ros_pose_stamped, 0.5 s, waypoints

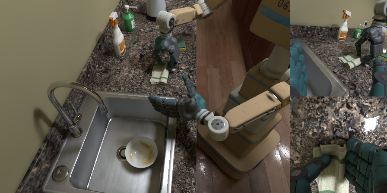R 413 -423 901, 0 0 -100, -64 77 0, 36, tips 0 -32 180, 43 29 184, 14 29 184, -14 29 184, -43 29 184. L 591 -168 991, 0 -99 -11, -97 -2 23, 156, tips 0 97 180, 43 -93 183, 14 -93 183, -14 -93 183, -43 -93 183. Camera 974 258 1650, -32 -56 -77, -81 58 -8
right_pose: {position: {x: 0.4126, y: -0.4233, z: 0.9015}, orientation: {x: 0.340, y: -0.940, z: -0.001, w: 0.001}}
right_gripper: {position: 0.0356}
right_thumb: {thumb_x: 0.0000, thumb_y: -0.0322, thumb_z: 0.1804}
right_index: {index_x: 0.0427, index_y: 0.0292, index_z: 0.1838}
right_middle: {middle_x: 0.0142, middle_y: 0.0292, middle_z: 0.1838}
right_ring: {ring_x: -0.0142, ring_y: 0.0292, ring_z: 0.1838}
right_little: {little_x: -0.0427, little_y: 0.0292, little_z: 0.1838}
left_pose: {position: {x: 0.5908, y: -0.1684, z: 0.9915}, orientation: {x: 0.582, y: -0.464, z: 0.414, w: 0.524}}
left_gripper: {position: 0.1564}
left_thumb: {thumb_x: 0.0000, thumb_y: 0.0966, thumb_z: 0.1802}
left_index: {index_x: 0.0427, index_y: -0.0934, index_z: 0.1834}
left_middle: {middle_x: 0.0142, middle_y: -0.0934, middle_z: 0.1834}
left_ring: {ring_x: -0.0142, ring_y: -0.0934, ring_z: 0.1834}
left_little: {little_x: -0.0427, little_y: -0.0934, little_z: 0.1834}

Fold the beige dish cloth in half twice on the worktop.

right_pose: {position: {x: 0.4183, y: -0.4301, z: 0.9003}, orientation: {x: 0.340, y: -0.941, z: -0.002, w: 0.002}}
right_gripper: {position: 0.0547}
right_thumb: {thumb_x: 0.0000, thumb_y: -0.0461, thumb_z: 0.1803}
right_index: {index_x: 0.0427, index_y: 0.0370, index_z: 0.1839}
right_middle: {middle_x: 0.0142, middle_y: 0.0370, middle_z: 0.1839}
right_ring: {ring_x: -0.0142, ring_y: 0.0370, ring_z: 0.1839}
right_little: {little_x: -0.0427, little_y: 0.0370, little_z: 0.1839}
left_pose: {position: {x: 0.5910, y: -0.1686, z: 0.9914}, orientation: {x: 0.582, y: -0.464, z: 0.414, w: 0.524}}
